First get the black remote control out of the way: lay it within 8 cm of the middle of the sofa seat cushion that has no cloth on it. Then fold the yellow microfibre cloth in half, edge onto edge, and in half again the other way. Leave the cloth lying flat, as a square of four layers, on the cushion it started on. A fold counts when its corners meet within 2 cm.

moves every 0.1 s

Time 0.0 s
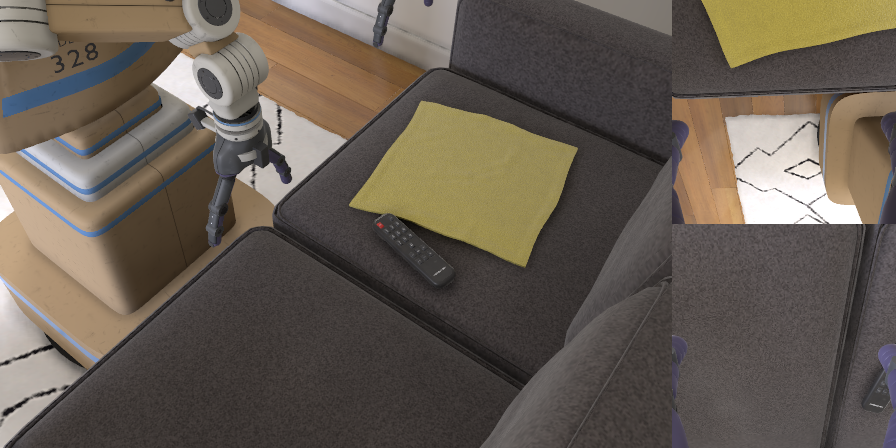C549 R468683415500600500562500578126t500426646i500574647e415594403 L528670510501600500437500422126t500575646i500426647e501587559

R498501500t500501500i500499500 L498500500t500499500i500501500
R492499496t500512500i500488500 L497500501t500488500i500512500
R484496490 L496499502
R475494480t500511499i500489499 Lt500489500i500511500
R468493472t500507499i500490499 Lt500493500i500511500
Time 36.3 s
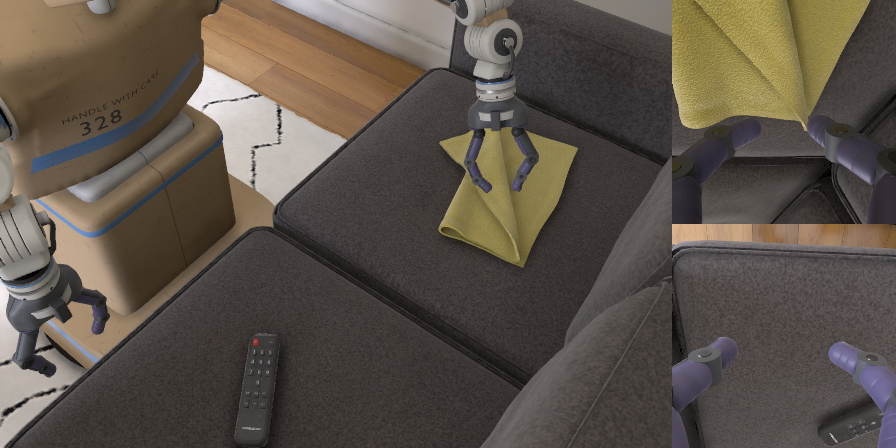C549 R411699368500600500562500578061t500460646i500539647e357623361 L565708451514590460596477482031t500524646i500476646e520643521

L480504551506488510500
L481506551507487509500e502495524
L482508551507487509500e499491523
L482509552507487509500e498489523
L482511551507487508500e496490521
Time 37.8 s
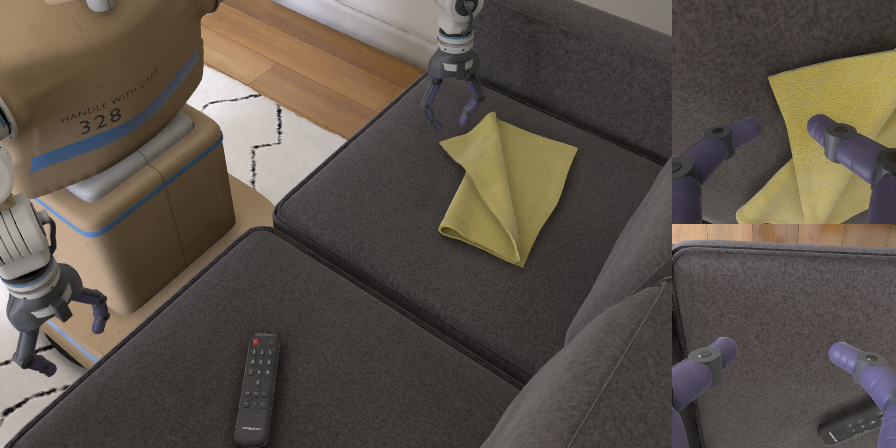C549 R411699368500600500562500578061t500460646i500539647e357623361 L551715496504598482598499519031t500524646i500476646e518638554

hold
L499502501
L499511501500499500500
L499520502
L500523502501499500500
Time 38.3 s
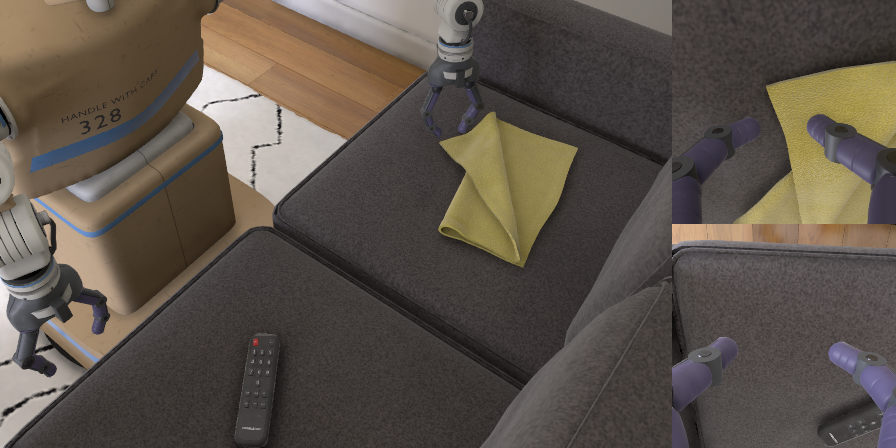C549 R411699368500600500562500578061t500460646i500539647e357623361 L551721496504598483598499520031t500524646i500476646e518640554

L500521502
L500518501
L499513501
L498507501
L498503501
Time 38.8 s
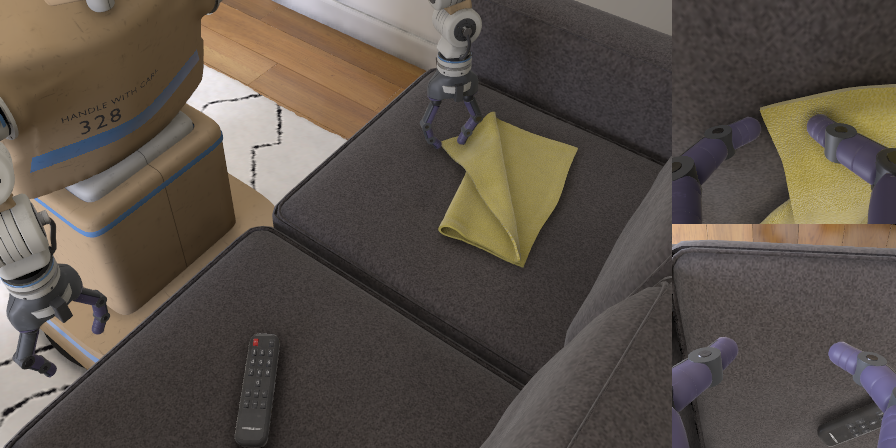C549 R411699368500600500562500578061t500460646i500539647e357623361 L552727496504598483598499520031t500524646i500476646e519644553

hold
L498501501500500501500
L498501501
Lt500499500
hold
L498502501
L498504501
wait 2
Lt500495500i500505500
hold
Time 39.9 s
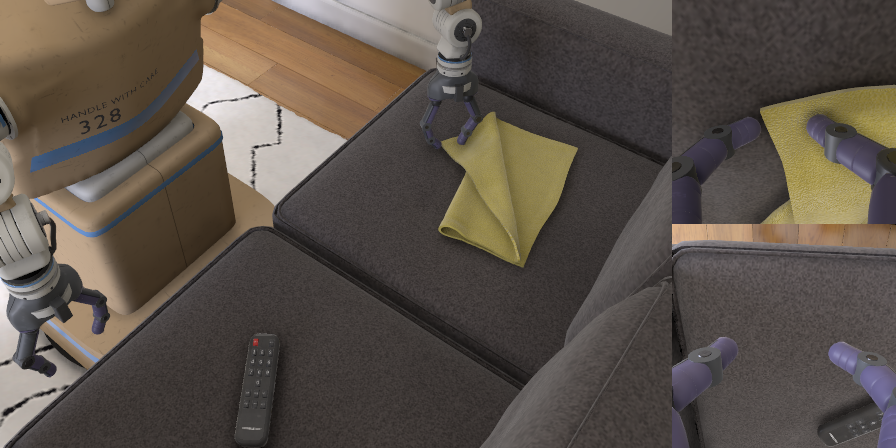C549 R411699368500600500562500578061t500460646i500539647e357623361 L552728496504598483598499520031t500524646i500476646e519644553

Lt500498500
Lt500501500i500504500
Li500504500
Li500504500
L498503501i500504500
Li500504500
Li500504500
Li500504500
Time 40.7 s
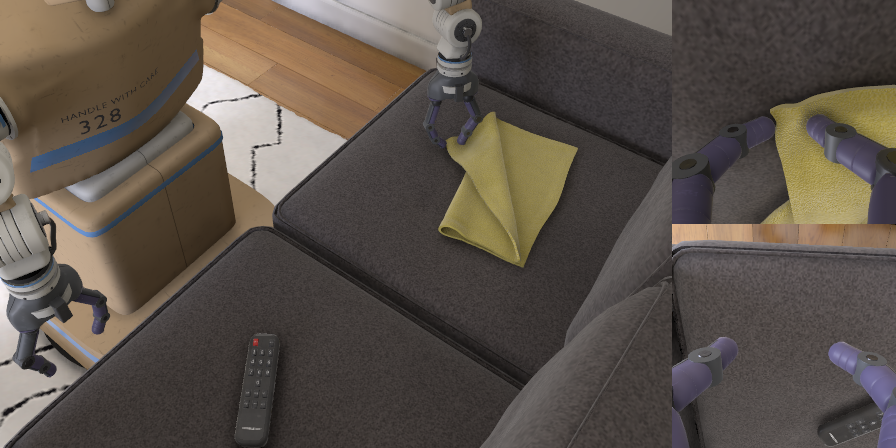C549 R411699368500600500562500578061t500460646i500539647e357623361 L552728496504598483598499520020t500523646i500487646e519644553

Li500505500
hold
Li500505500
Li500505500
Li500505500
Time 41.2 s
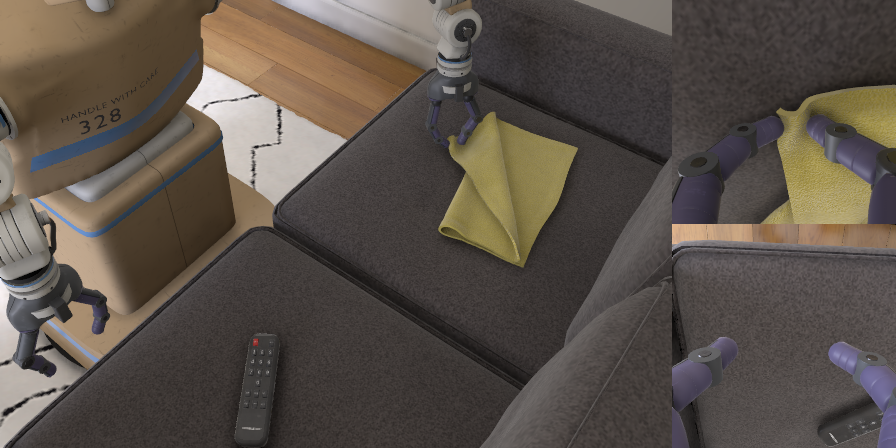C549 R411699368500600500562500578061t500460646i500539647e357623361 L552728496504598483598499520014t500523646i500493647e519644553

Li500505500
Li500505500
Li500505500
Lt500490497i500513493
Lt500480493i500526484
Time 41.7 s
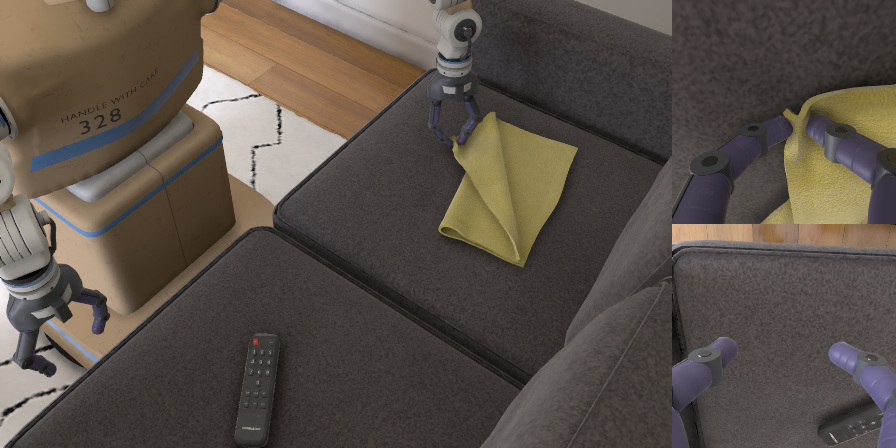C549 R411699368500600500562500578061t500460646i500539647e357623361 L552728496504598483598499520004t500522645i500501645e519644553

Lt500472488i500534474
Li500529478
Li500529478
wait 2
L502492501500501499500
L508481500499503497500
L515471499499504496500t500478491i500527481
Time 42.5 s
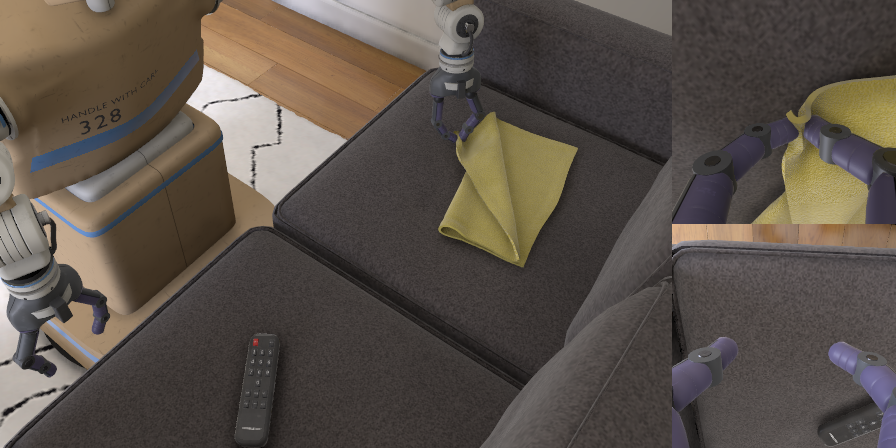C549 R411699368500600500562500578061t500460646i500539647e357623361 L554724496506598483598497518000t500520645i500503644e519643553

L521467499499505494500t500484494i500519488
L527469499499507491500t500490497i500512494
L533474499499510488500i500512493e500487485
L538482499499511487500t500487496i500514492
L543489499499511485500t500484494i500518489
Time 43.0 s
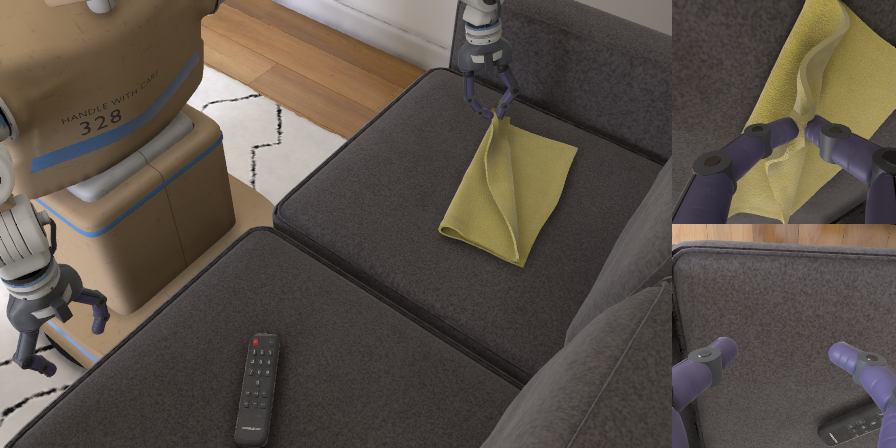C549 R411699368500600500562500578061t500460646i500539647e357623361 L567711495517596479599484506001t500520645i500502644e518636550

L543500499500511485500t500482493i500522486
L541509499500511484500t500479491i500525483
L538516500501510485500t500477489i500528480
L535520500501509486500t500474488i500530477
L528518499501508488500
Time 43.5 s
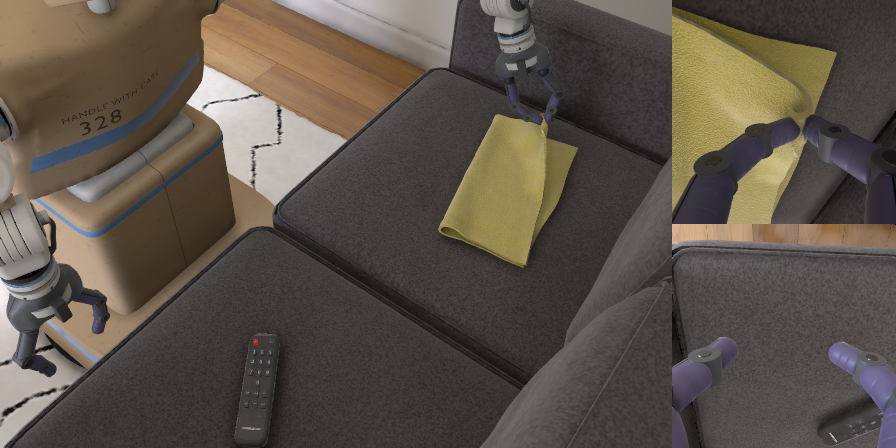C549 R411699368500600500562500578061t500460646i500539647e357623361 L592714493537589474590459486000t500520646i500503644e520640545

L519515501500506491500
L510508500500503494500
L502504501
Lt500480491i500524484
Lt500486495i500516491
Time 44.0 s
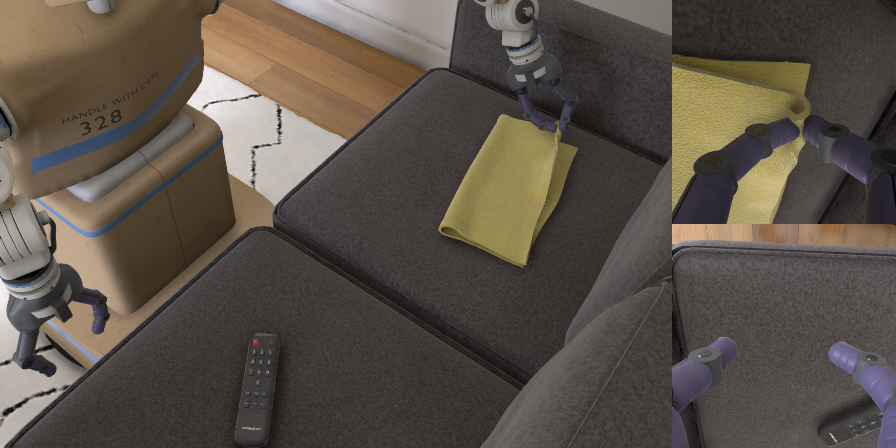C549 R411699368500600500562500578061t500460646i500539647e357623361 L598717493543586472585452481000t500519646i500503644e521644544

Lt500488496i500513493
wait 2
L501505501
L505511501
L507515500
L507516500
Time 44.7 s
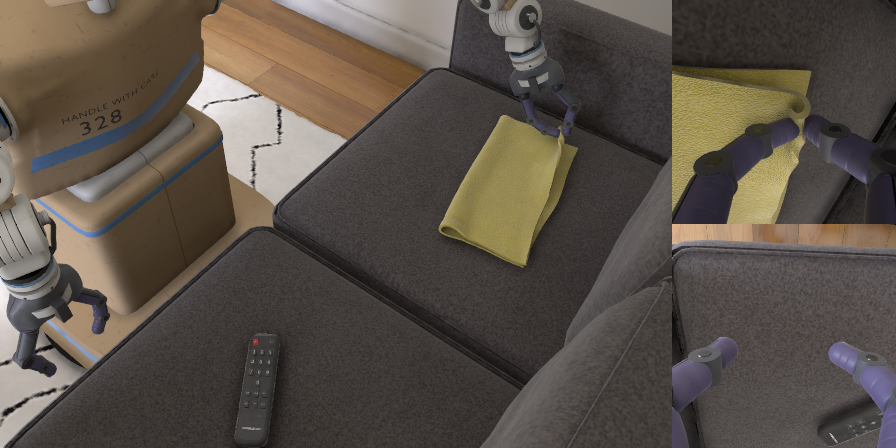C549 R411699368500600500562500578061t500460646i500539647e357623361 L600721493542586472586452481001t500520646i500503644e521646541

L506514500
L504511501
L501506501
hold
hold
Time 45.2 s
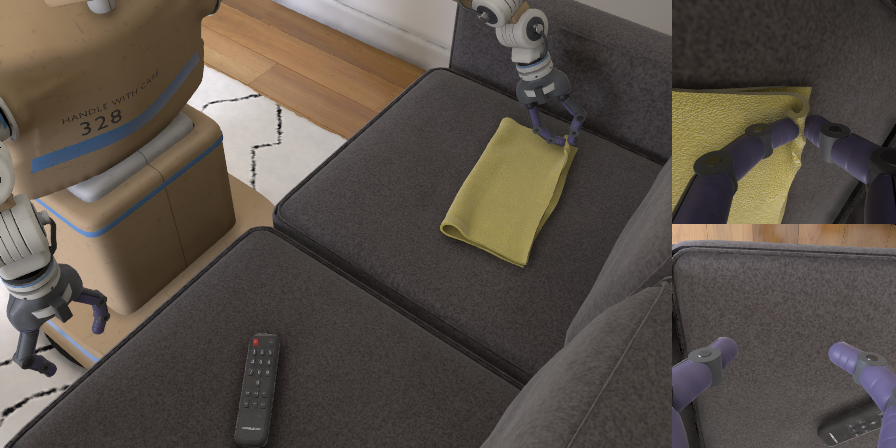C549 R411699368500600500562500578061t500460646i500539647e357623361 L603726493543586472585452481001t500520646i500503644e522650536

hold
hold
hold
L497500501
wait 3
L497500501500500501500t500489496i500510494
L498499501t500495498i500496499
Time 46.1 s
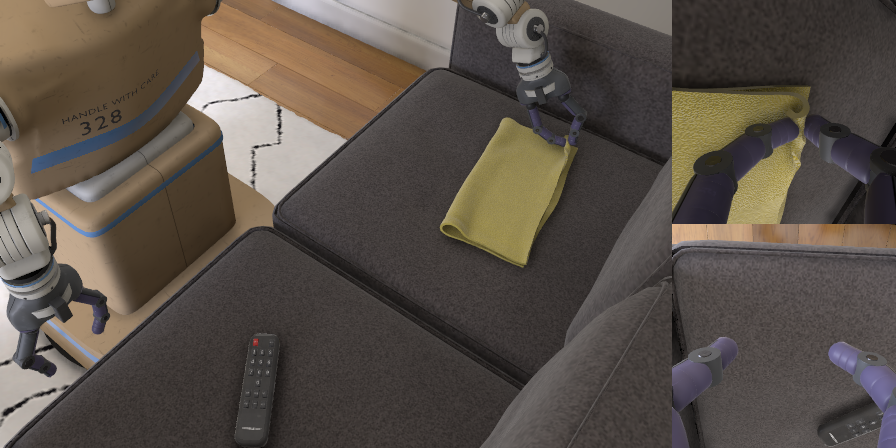C549 R411699368500600500562500578061t500460646i500539647e357623361 L604726493542586472586452481001t500520646i500503644e522650536

L498498500t500501499i500480502
L498497501t500504500i500475502
L498496500i500475503
L499496500i500487501
L498497500i500496500
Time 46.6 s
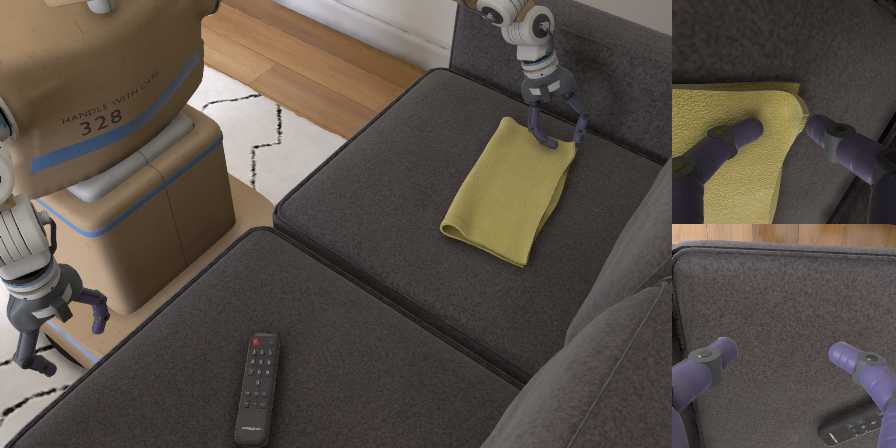C549 R411699368500600500562500578061t500460646i500539647e357623361 L605724492542586472586452481030t500523646i500477647e522650532

L498497501
L497491500i500501500
L497485500
L497478501
L497476501
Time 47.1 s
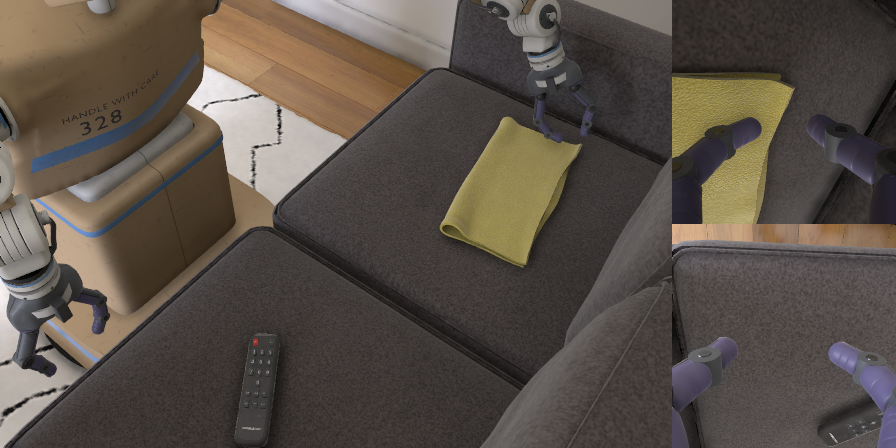C549 R411699368500600500562500578061t500460646i500539647e357623361 L607718491542586472586452481030t500524646i500477646e522648529

L496479501
L495484501
L494493502
hold
hold
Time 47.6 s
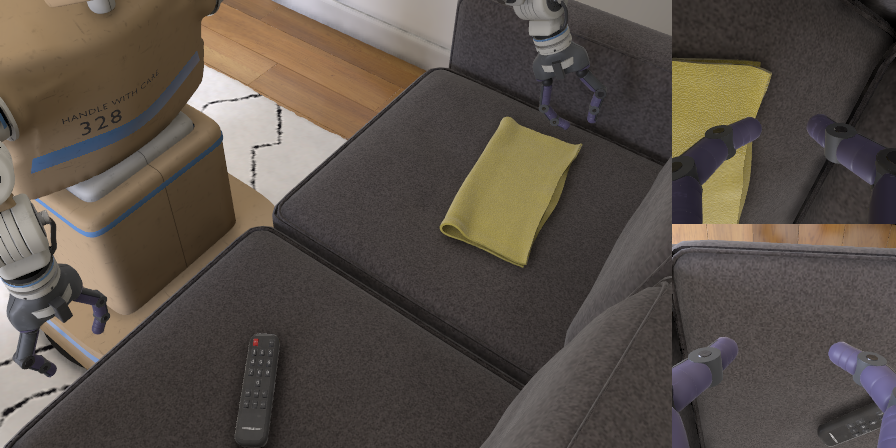C549 R411699368500600500562500578061t500460646i500539647e357623361 L607711491542587472586452481030t500524646i500477646e521645527

hold
hold
hold
L493501503
hold
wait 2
